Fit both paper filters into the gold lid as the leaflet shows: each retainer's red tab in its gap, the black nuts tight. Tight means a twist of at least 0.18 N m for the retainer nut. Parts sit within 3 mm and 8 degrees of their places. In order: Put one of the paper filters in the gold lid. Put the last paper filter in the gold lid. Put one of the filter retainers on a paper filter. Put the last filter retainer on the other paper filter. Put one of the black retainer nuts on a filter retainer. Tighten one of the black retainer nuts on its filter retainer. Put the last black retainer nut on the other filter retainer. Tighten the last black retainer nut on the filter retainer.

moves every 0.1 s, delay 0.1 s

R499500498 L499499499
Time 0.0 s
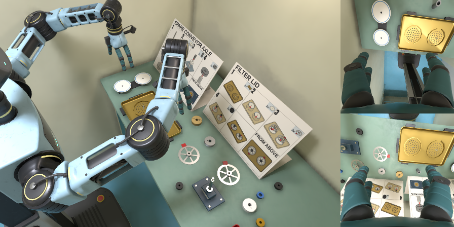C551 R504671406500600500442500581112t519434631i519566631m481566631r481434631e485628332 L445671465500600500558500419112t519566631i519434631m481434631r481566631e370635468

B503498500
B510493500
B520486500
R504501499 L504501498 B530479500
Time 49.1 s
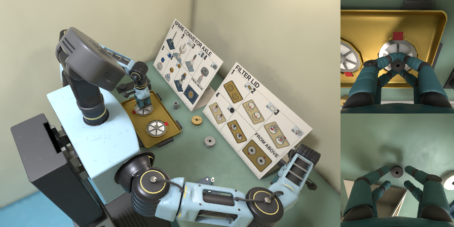C551 R610732347500600501425500433031t519477631i519523631m481523631r481477631e555657297 L466732450500600500460500592000t520506629i519495630m481495629r481508630e394653466

L498501499500577500500e502498501
L498501500500577500500
L498501500500578500500
L498501500500578500500
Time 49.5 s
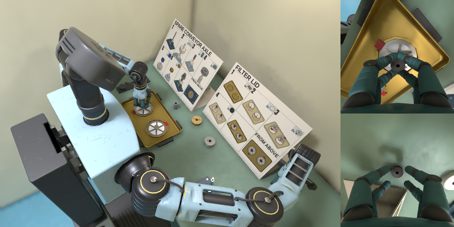C551 R610732347500600501425500433031t519477631i519523631m481523631r481477631e555657297 L465733450500600500546500589000t520506629i519495630m481495629r481508630e394653466

L499501500500578500500
L499501500500577499500
L499501500500577499500
L499501500500578499500
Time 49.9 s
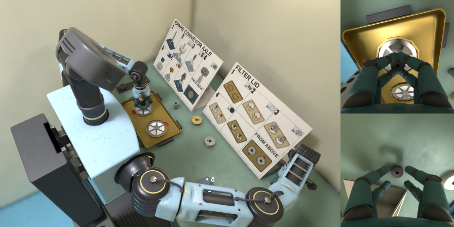C551 R610732347500600501425500433031t519477631i519523631m481523631r481477631e555657297 L465733450500600500598500520000t520506629i519495630m481495629r481508630e394653466

L499501500500578500500e503497502
L500501500500578500500
L500501500500577500500
L500501500500577500500
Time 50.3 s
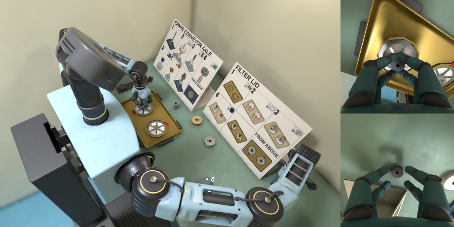C551 R610732347500600501425500433031t519477631i519523631m481523631r481477631e555657297 L465733451500600500577500436000t520506629i519495630m481495629r481507630e394652466

L500501500500578500500
L500501500500578500500
L500501499500578499500
L500501499500577499500
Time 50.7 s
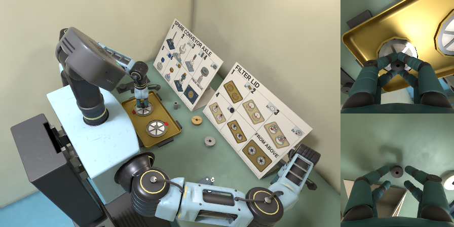C551 R610732347500600501425500433031t519477631i519523631m481523631r481477631e555657297 L465733451499600500499500400000t520506629i519495630m481495629r481508630e395652466

L500501499500577500500
L500501499500578500500e504498502
L500501499500578500500
L500501499500578500500
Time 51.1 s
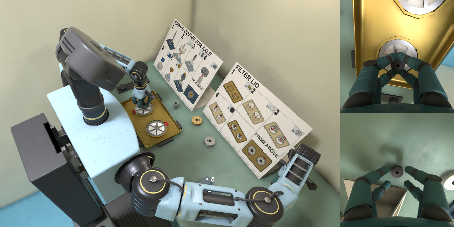C551 R610732347500600501425500433031t519477631i519523631m481523631r481477631e555657297 L466733451500600500421500438000t519506629i519495630m481495629r481508630e395652466

L500501499500573500500
L500501499500553500500
L499501499500529500500
hold
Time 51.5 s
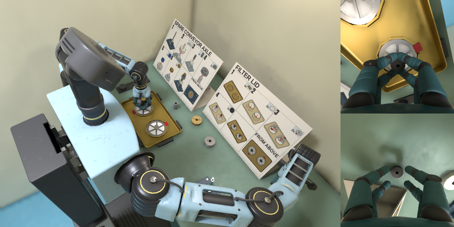C551 R610732347500600501425500433031t519477631i519523631m481523631r481477631e555657297 L466733450500600500400500509000t519506629i519495630m481495629r481508630e395652466

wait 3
Lt499495498i500511495m500509496r500489495
Lt499501500i500502498m500500499r500497498
Lt499509502i500491501m500490502r500507501
L499501499500496500500t499511502i500487501m500487502r500510501
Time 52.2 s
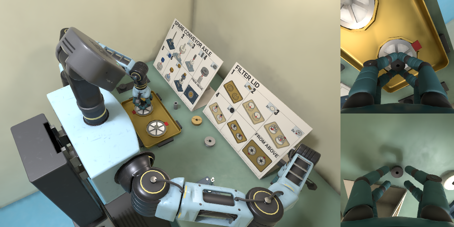C551 R610732347500600501425500433031t519477631i519523631m481523631r481477631e555657297 L466733450500600500401500514000t519507629i519494630m481494629r481508630e395652466

L499501499500475500500t499512502i500486502m500486503r500511502
L500500499500451500500t499510501i500487501m500486502r500511501
L500499500500433500500t500503500i500495500m500494501r500506501
L499499500500425500500t500499500i500499500m500499500r500501500e502499501
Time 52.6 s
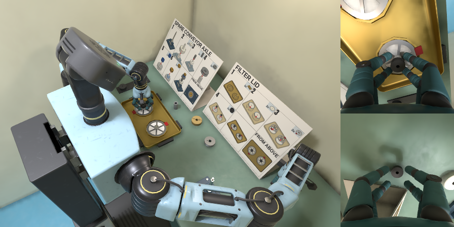C551 R610732347500600501425500433031t519477631i519523631m481523631r481477631e555657297 L466733450500600500402500481023t518520631i519480631m481480631r481519631e395652466

L499499500500423500500i500502500m500502500r500498500
L499499500500423500500
L499499499500423500500
L499499499500423500500m500501500
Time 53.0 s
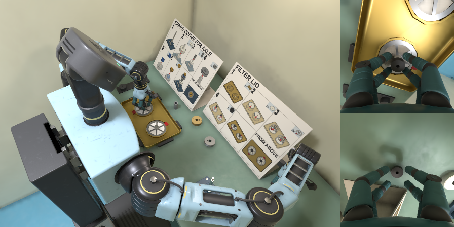C551 R610732347500600501425500433031t519477631i519523631m481523631r481477631e555657297 L466733450500600500452500412021t518518631i519481631m481481631r481518631e395652466

L499499499500422500500
L499500499501422500500
L499500499501422500500e501499501
L499500499501423500500
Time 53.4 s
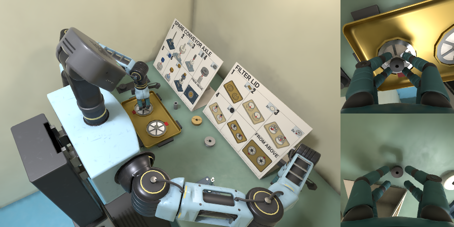C551 R610732347500600501425500433031t519477631i519523631m481523631r481477631e555657297 L466733450500600500538500408020t518518631i519482631m481482631r481518631e395653466

L500499500500423499500
L499500500500423500500
L499500500500423500500
L499499500500423500500
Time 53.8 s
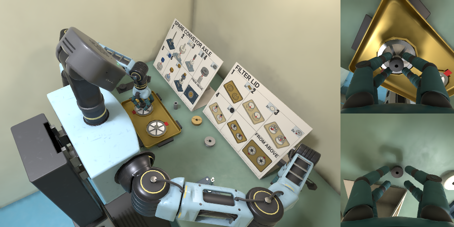C551 R610732347500600501425500433031t519477631i519523631m481523631r481477631e555657297 L466733450500600500596500471020t518518631i519482631m481482631r481518631e395653466

L499500499500422500500
L500499499500422500500e503500501
L499500499500422500500
L500499500500423500500
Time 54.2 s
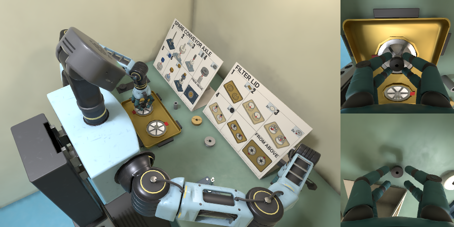C551 R610732347500600501425500433031t519477631i519523631m481523631r481477631e555657297 L466733450500600500582500557020t518518631i519482631m481482631r481518631e394653466

L499500500500423500500
L499500499500423500500
L499500499500423500500
L499499499500423500500
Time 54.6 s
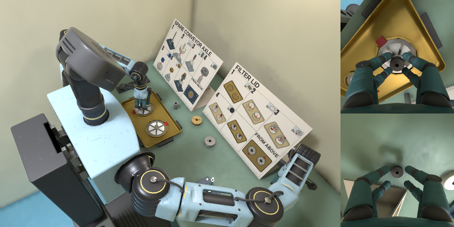C551 R610732347500600501425500433031t519477631i519523631m481523631r481477631e555657297 L466733450500600500508500600020t518518631i519482631m481482631r481518631e394653466

L499499499499422500500e503499501
L499499500499426500500
L500500500500447500500
L499500500500471500500
